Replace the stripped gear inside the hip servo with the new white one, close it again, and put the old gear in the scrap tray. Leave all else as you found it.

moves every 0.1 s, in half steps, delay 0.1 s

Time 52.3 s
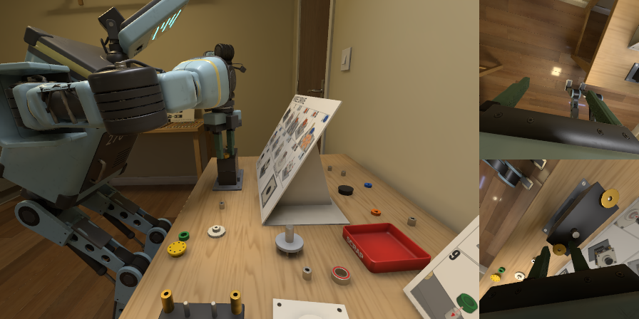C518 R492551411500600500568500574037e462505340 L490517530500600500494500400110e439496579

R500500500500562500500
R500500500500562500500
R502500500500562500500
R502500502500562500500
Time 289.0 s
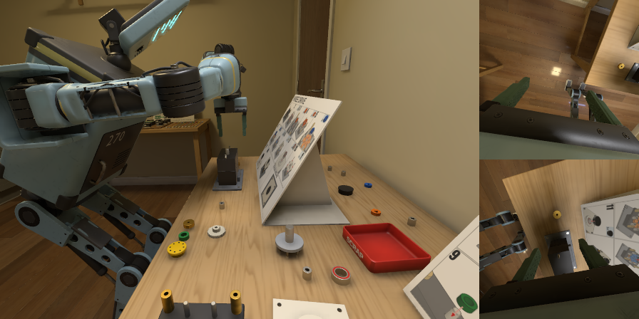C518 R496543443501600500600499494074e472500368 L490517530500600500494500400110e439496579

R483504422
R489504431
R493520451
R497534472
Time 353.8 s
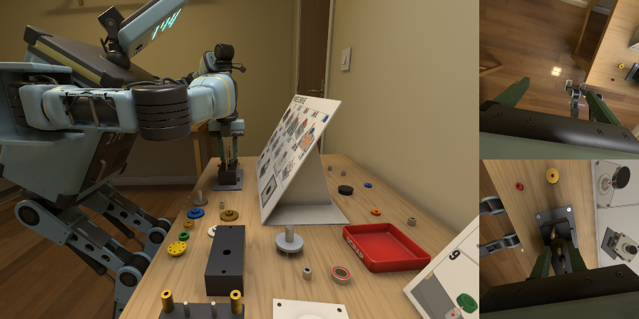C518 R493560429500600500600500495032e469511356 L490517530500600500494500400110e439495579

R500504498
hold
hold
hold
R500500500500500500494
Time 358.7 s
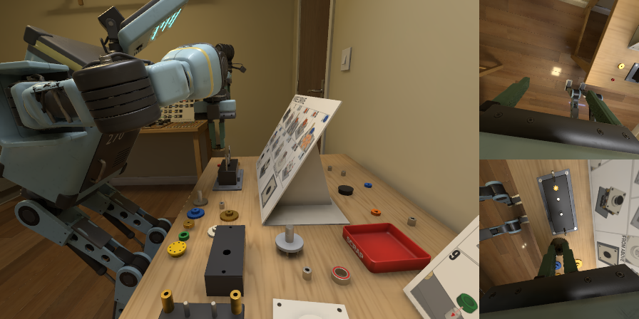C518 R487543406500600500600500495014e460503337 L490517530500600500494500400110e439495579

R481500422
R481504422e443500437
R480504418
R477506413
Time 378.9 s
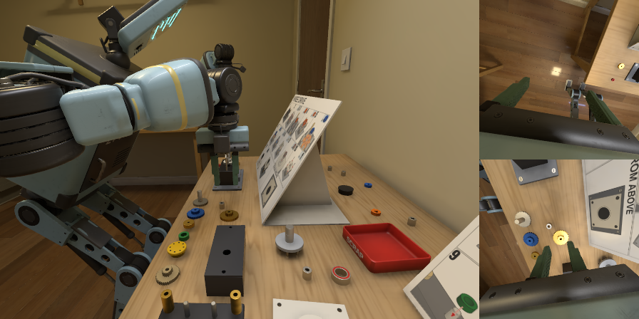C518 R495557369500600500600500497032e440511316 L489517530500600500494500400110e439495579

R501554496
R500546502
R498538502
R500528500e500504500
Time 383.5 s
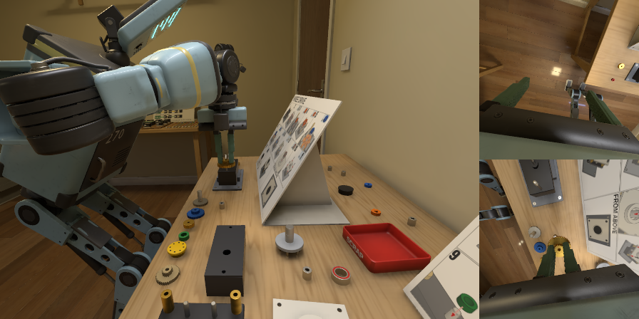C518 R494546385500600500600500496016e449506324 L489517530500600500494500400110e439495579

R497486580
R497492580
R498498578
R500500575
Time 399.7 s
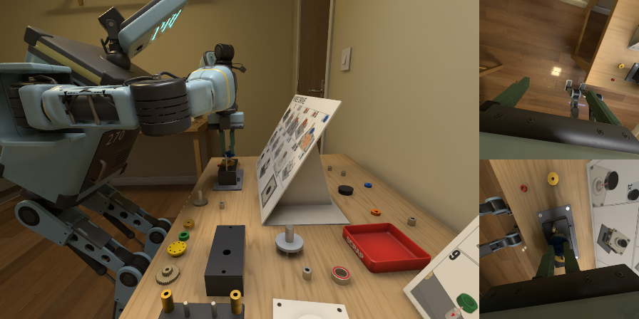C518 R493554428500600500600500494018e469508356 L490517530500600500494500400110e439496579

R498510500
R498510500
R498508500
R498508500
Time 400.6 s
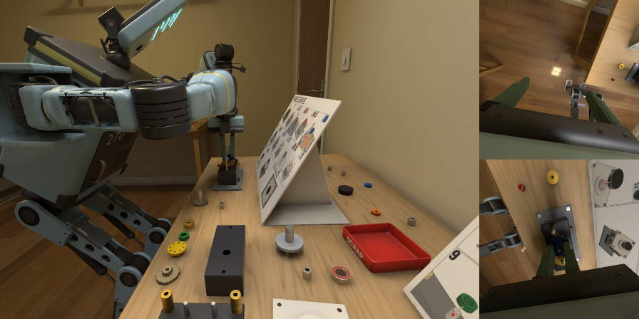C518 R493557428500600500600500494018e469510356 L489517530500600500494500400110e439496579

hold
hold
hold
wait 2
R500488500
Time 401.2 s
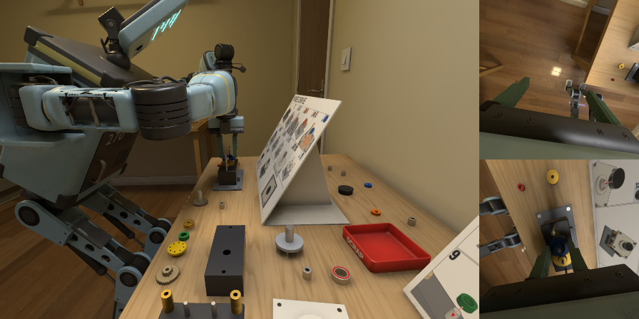C518 R493557429500600500600500494034e469510356 L490517530500600500494500400110e439496579

R498474500
R498460500
R499454496
R495454485
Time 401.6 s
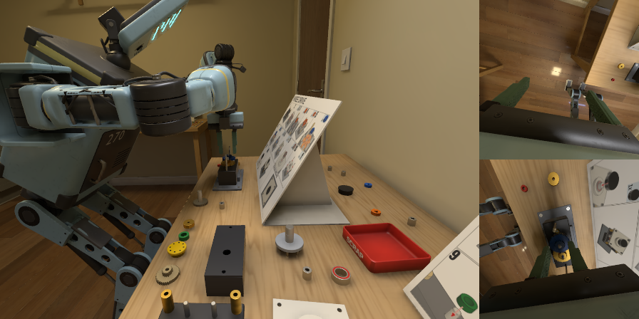C518 R493552428500600500600500494034e469508356 L490517530500600500494500400110e439496579

R486462468
R476478450
R469494435
R464502427
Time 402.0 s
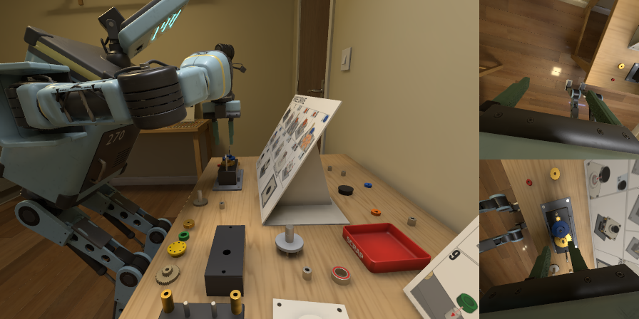C518 R490544422500600500600500494034e466504350 L490517530500600500494500400110e439496579

R463500426500498500500
R465502423
R465506421
R467518423e445506433
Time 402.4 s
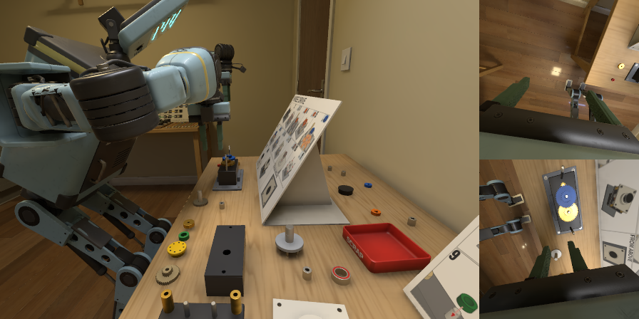C518 R483544406501600501600499495034e458506334 L490517530500600500494500400110e439496579

R470528428e444508441
R476540439
R483550452
R490560469498498502500
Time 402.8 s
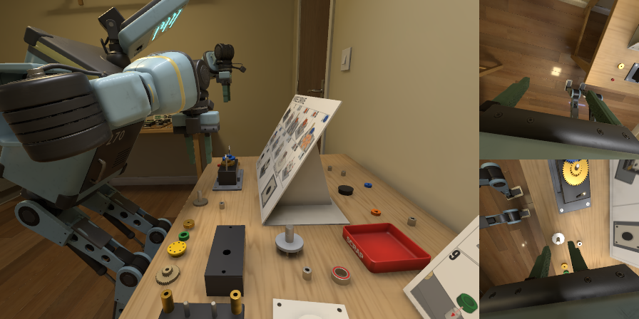C518 R476550390501600501600499495034e446508320 L489517530500600500494500400110e439496579

R495562487
R498558498500500500500
R498550502
R500540502
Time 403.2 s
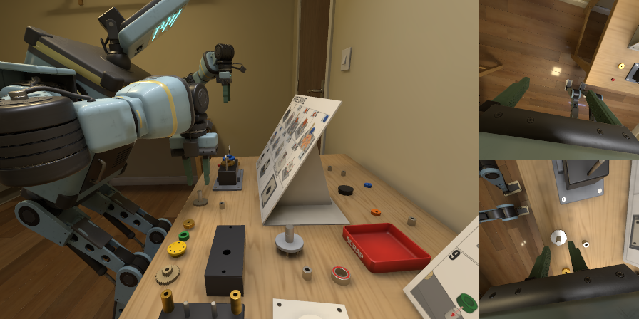C518 R475563386500600500600500496034e441515317 L490517530500600500494500400110e439496579

R500528502
R498516502
hold
hold
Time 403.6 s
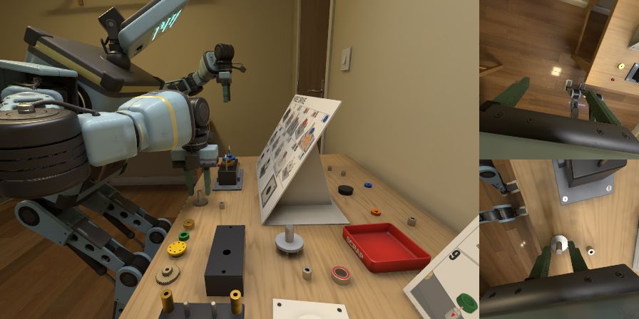C518 R475570387500600500600500496034e441518317 L490517530500600500494500400110e439496579

hold
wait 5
R500502498
R500506498
R500508498
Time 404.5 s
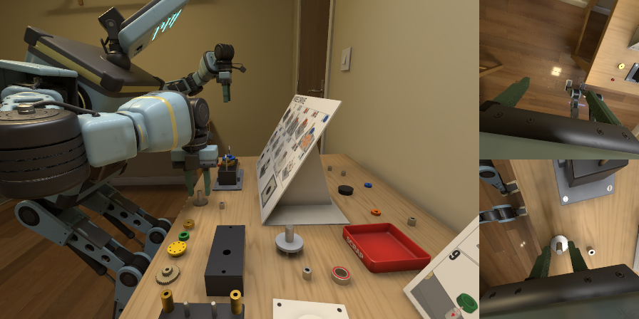C518 R475570386500600500600500496034e441518317 L490517530500600500494500400110e439496579

R502506498
R502504498
hold
hold
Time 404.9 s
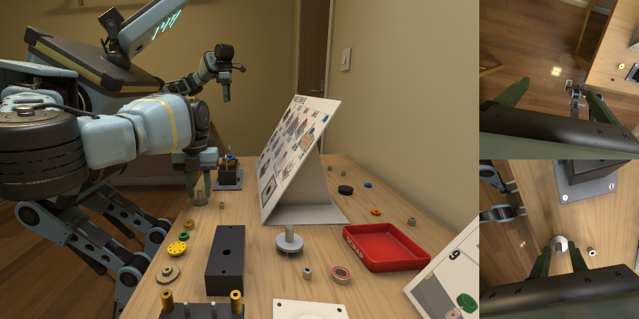C518 R475571386500600500600500496034e441518317 L490517530500600500494500400110e439496579

hold
R500500500500500500494
hold
R500500500500500500494
hold
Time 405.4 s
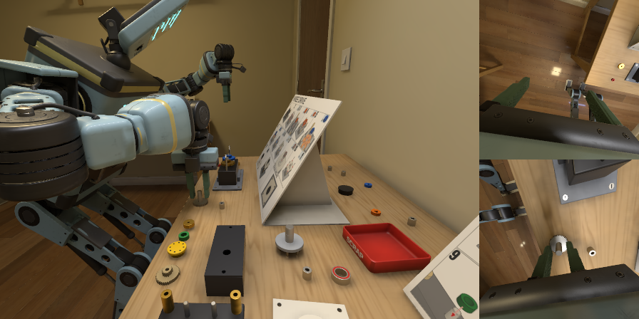C518 R475571386500600500600500496024e440518317 L490517530500600500494500400110e439496579

R500500500500500500494
hold
R500500500500500500494
hold
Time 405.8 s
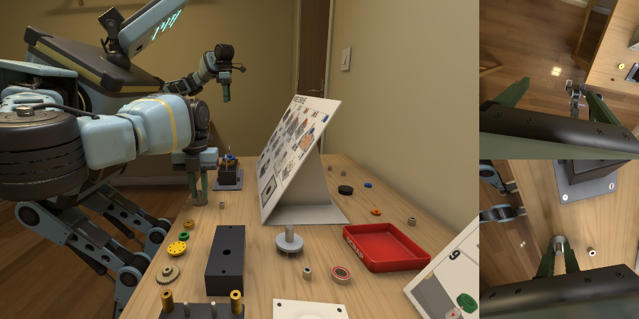C518 R475571386500600500600500496012e440518317 L490517530500600500494500400110e439496579

R500500500500500500496
hold
R500500500500500500497
R500500500500500500497
R500500500500500500497
R500500500500500500497
R500500500500500500497
R500500500500500500497
R500500500500500500497
R500500500500500500497
R500500500500500500497
R500500500500500500497
R500500500500500500497
R500500500500500500497
R500494500500500500497
R498484500500500500497
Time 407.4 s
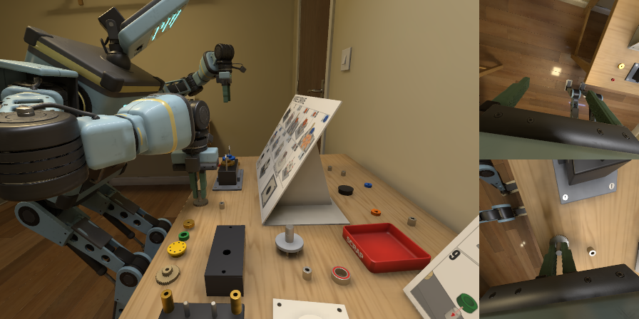C518 R475571386500600500600500496011e440518317 L490517530500600500494500400110e439496579

R498472500500500500497
R500464500500500500497e502478500
R502456498500500500497e504474499
R501448496500500500497e502474500
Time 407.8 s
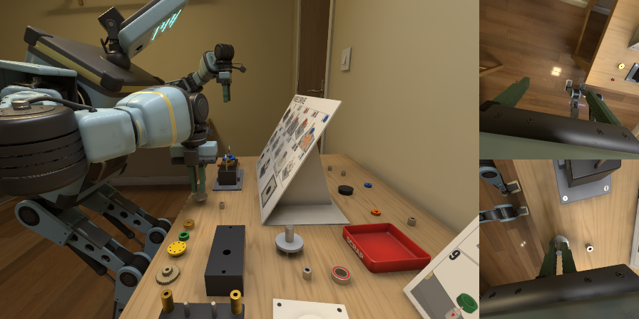C518 R475566386500600500600500496011e441516317 L490517530500600500494500400110e439495579

R500442498500500500497e504474499
R502436500500500500497
R503434504500500500497
R508428511500500500497
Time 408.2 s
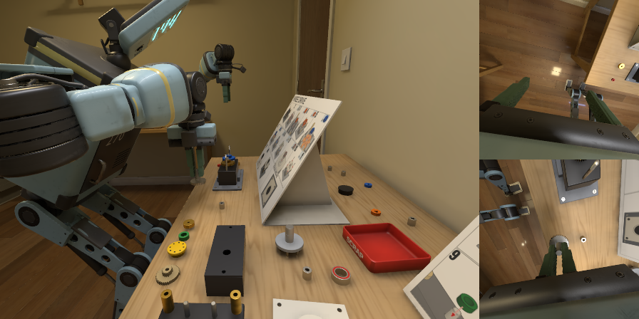C518 R475552386500600500600500496011e442508317 L489517530500600500494500400110e440496578

R515440526500500500497
R525458544500500500497
R532474559500502500497
R535488569500502500504e552470559
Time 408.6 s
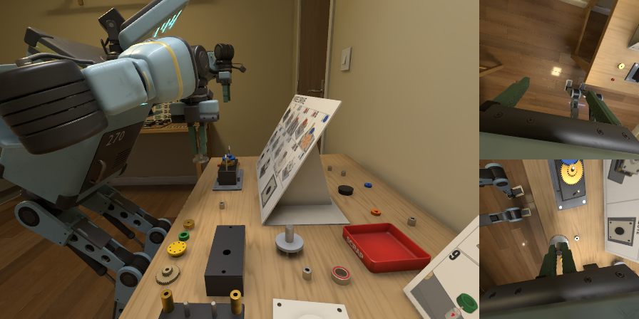C518 R478541391500600501600500496011e448504322 L489517530500600500494500400110e440496578

R536498571500500500500e546464558
R535500569e544478561
R535502565e540492560
R532500561
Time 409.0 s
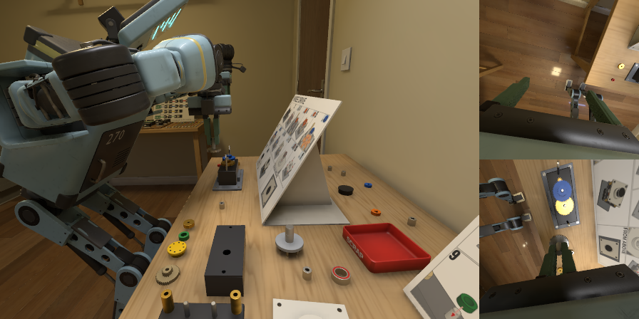C518 R486539406500600500600500495011e458499335 L489517530500600500494500400110e439496579

R529502558
R523516548
R519522535
R509532517
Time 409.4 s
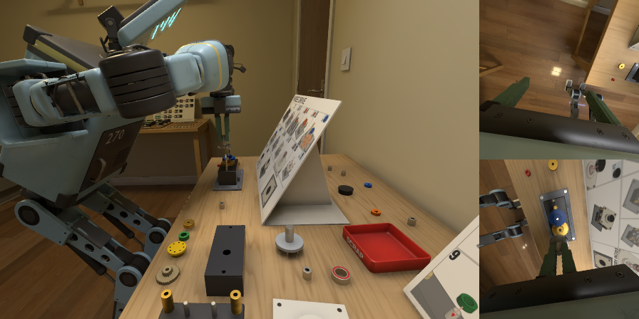C518 R492541419500600500600500495011e465499347 L489517530500600500494500400110e439495579

R503534504
R500528502
R498518502
hold
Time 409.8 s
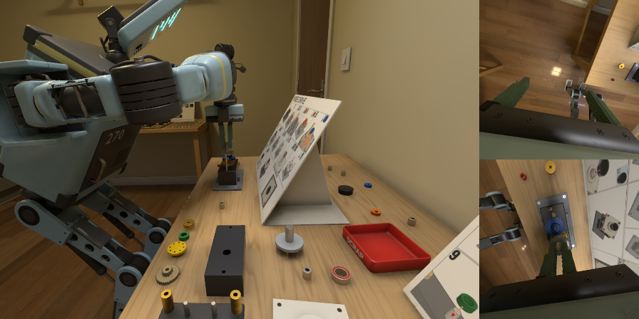C518 R493547421500600500600500495011e466502349 L490517530500600500494500400110e439495579

hold
hold
hold
hold
R500500500
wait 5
R500500500
R500502498
R500506498
R500508500
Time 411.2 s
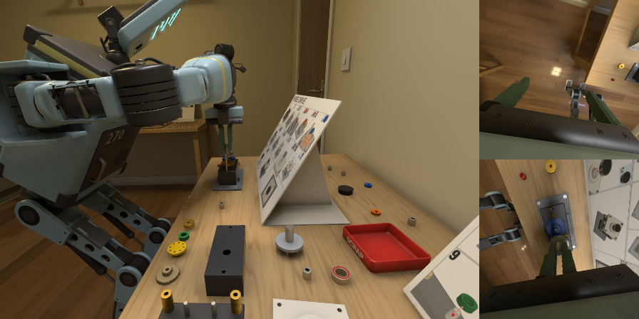C518 R493549421500600500600500495011e466503349 L490517530500600500494500400110e439495579

R500510502
R500510502
R500510500
R500510500
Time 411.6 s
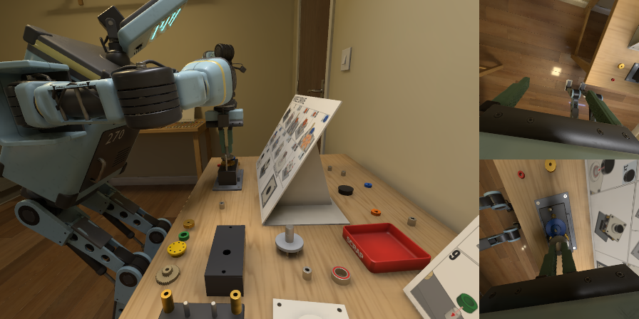C518 R493551421500600500600500495011e466504349 L490517530500600500494500400110e439495579

R500508500
R500506500
hold
R500500500
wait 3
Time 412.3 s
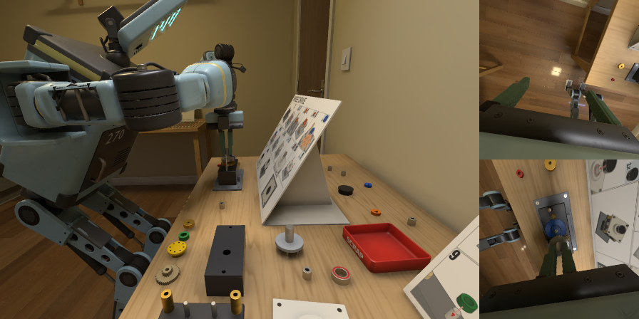C518 R493552421500600500600500495011e466505349 L489517530500600500494500400110e439495579

hold
hold
R500500500500500500517
hold
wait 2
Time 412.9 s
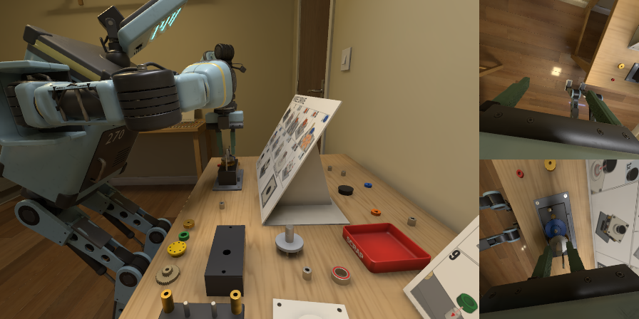C518 R493552421500600500600500495028e466505349 L490517530500600500494500400110e439495579

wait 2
R500490500
R500480500
R500468500
R499464504
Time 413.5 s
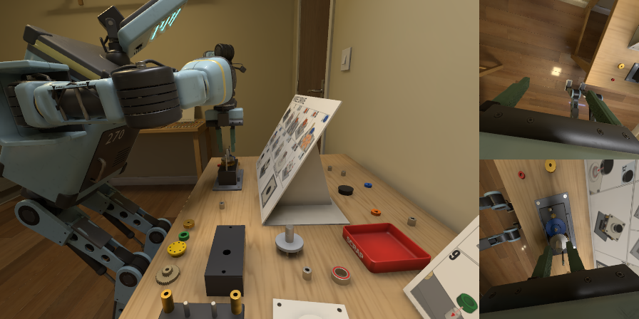C518 R493548421500600500600500495028e466503349 L490517530500600500494500400110e439495579

R495466515
R490472530
R486486545
R484496556
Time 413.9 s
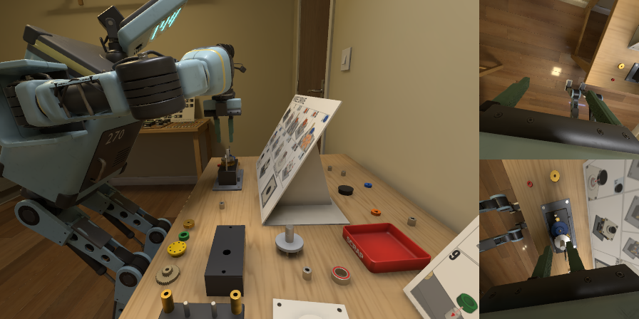C518 R491542426500600500600500495028e467500352 L490517530500600500494500400110e439495579

R483500560
R484500564500502500500
R481500569
R479500573
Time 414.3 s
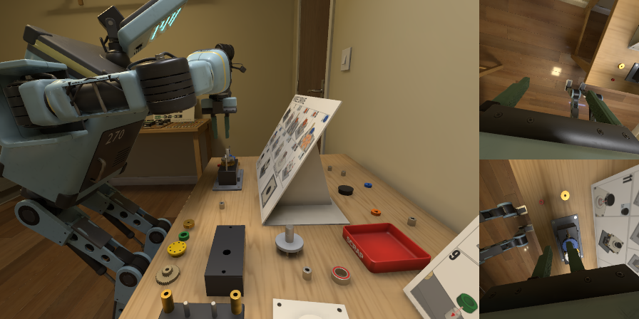C518 R487542441500600500600500494028e471499366 L490517530500600500494500400110e439495579

R479502573
R481506573
R484520564
R486538556
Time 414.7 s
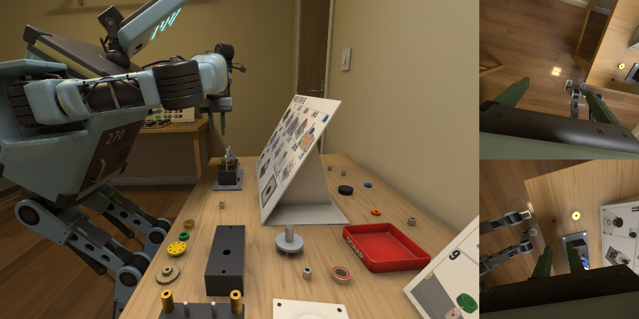C518 R483543455500600500600500494028e472499377 L490517530500600500494500400110e439495579

R490554534
R497564515
R501566504
R500562500
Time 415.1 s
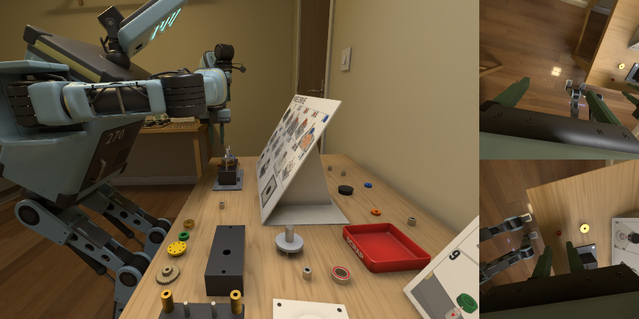C518 R481555461500600500600500494028e473504384 L490517530500600500494500400110e439495579

R500556498
R500552498
R500546500
R500538502
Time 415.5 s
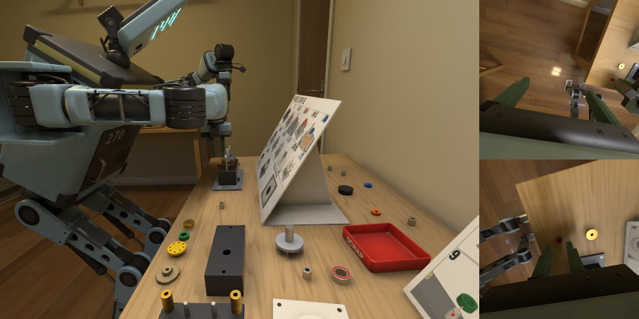C518 R481568461500600500600500494028e473511384 L490517530500600500494500400110e439495579

R500532502
R500524500
R500512500
hold
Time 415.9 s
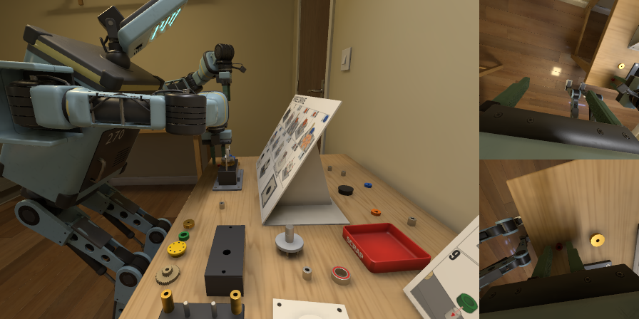C518 R481574461500600500600500494028e472515384 L490517530500600500494500400110e439495579

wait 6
R500502500
R500506500e500494502
R500508500
R500506500
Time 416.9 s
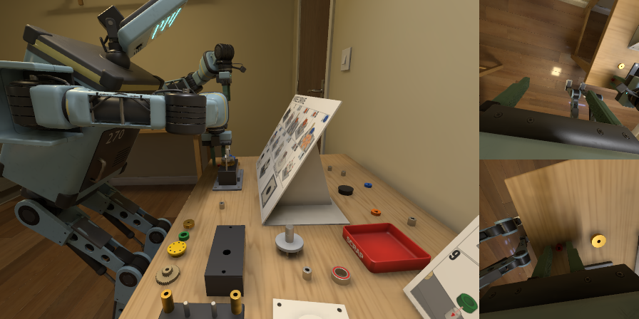C518 R481575461500600500600500494028e472515384 L490517530500600500494500400110e439495579

R500506500
hold
R500502500
hold
hold
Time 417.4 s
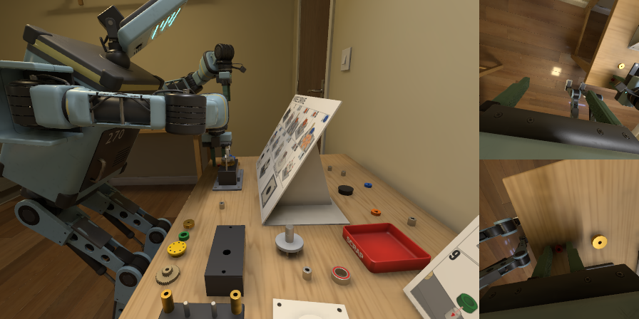C518 R481576461500600500600500494028e472515384 L490517530500600500494500400110e439495579

hold
R500500500500500500496
hold
R500500500500500500496
hold
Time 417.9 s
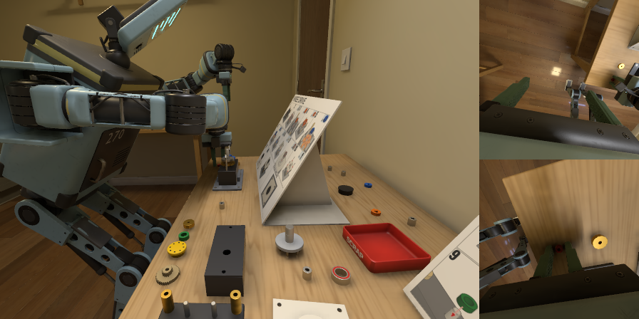C518 R481576461500600500600500494020e472515384 L490517530500600500494500400110e439495579

R500500500500500500496
hold
R500500500500500500496
hold
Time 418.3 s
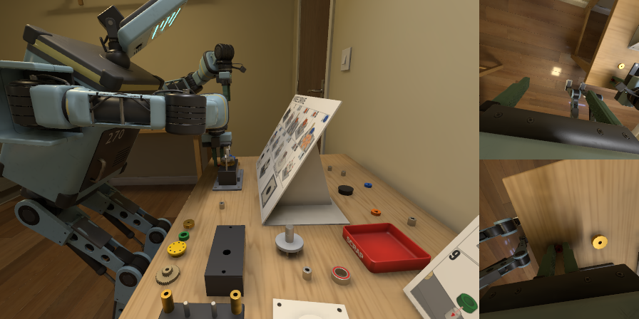C518 R481576461500600500600500494014e472515384 L490517530500600500494500400110e439495579

R500500500500500500496
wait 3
R500490500
R500480498
R500470500
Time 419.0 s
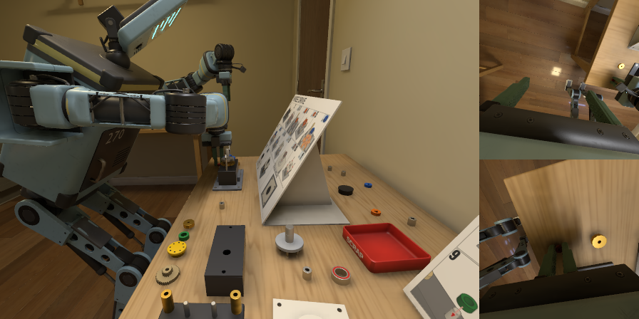C518 R481574461500600500600500494013e472515384 L490517530500600500494500400110e439495579

R500464500
R500456500
R500448500
R500442500
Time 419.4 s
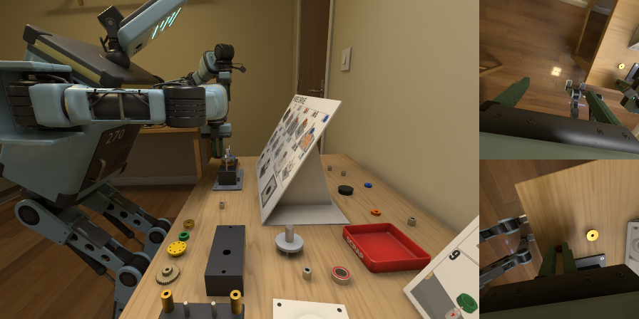C518 R481566461500600500600500494013e473511384 L490517530500600500494500400110e439495579

R502440500
R504436497
R505434493
R510442478
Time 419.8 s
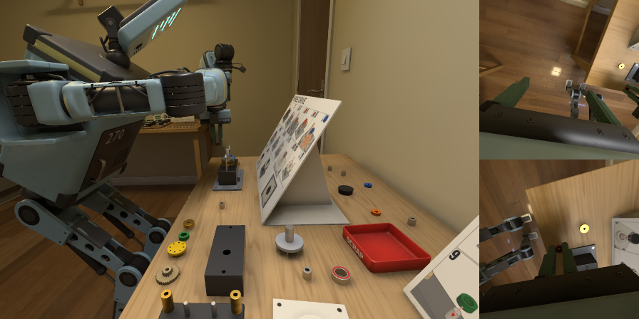C518 R482552461500600500600500494013e473504384 L490517530500600500494500400110e439495579

R515454461
R518476444
R520492435
R521500431
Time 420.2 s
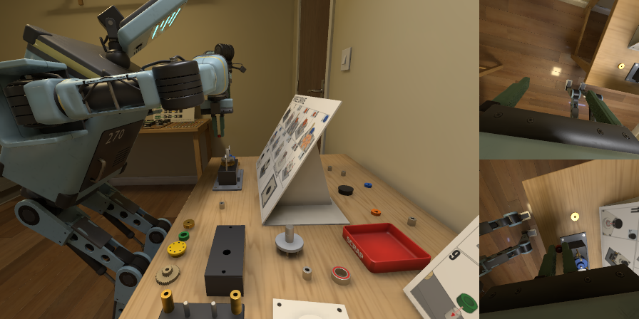C518 R485544451500600501600500494013e472499377 L490517530500600500494500400110e439495579

R522502433
R521500437
R519500441
R521504447
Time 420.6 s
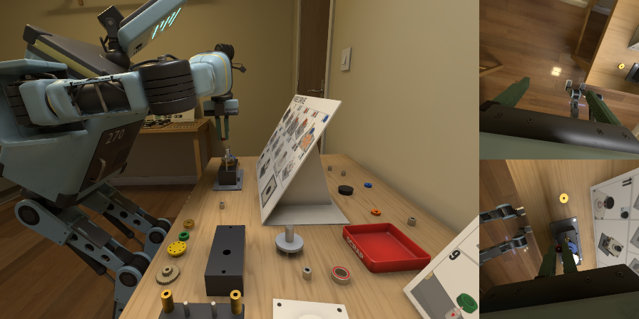C518 R490544437500600501600500494013e471500364 L490517530500600500494500400110e439495579

R520510454
R513522471
R506532487
R502530498
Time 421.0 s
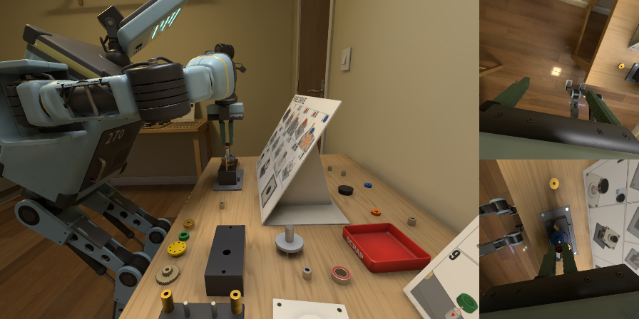C518 R493547429500600501600500494013e469502356 L490517530500600500494500400110e439495579

R500524500
R498514500
hold
hold
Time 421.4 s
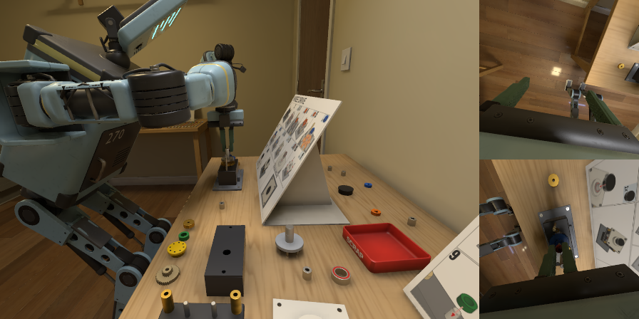C518 R493552429500600500600500494013e469505356 L490517530500600500494500400110e439495579

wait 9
R500502500
R500506500
R500508500
R500508500
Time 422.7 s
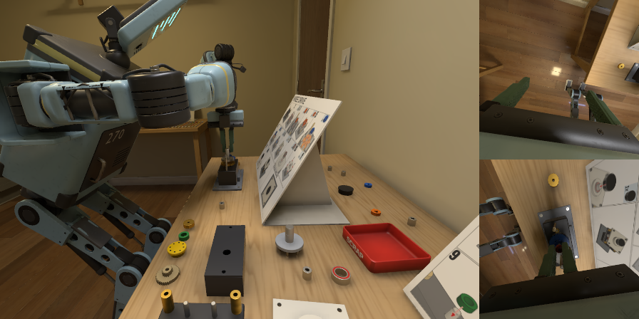C518 R493552429500600500600500494013e469505356 L490517530500600500494500400110e439495579

R500508500
R500510500
R500508500
R500508500
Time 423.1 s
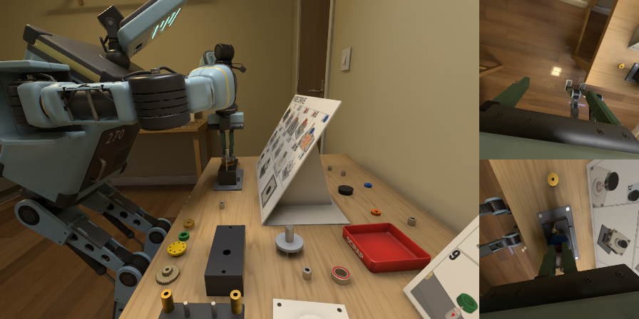C518 R493554429500600500600500494013e469506356 L490517530500600500494500400110e439495579

R498506500
R498506500
R500500500
hold
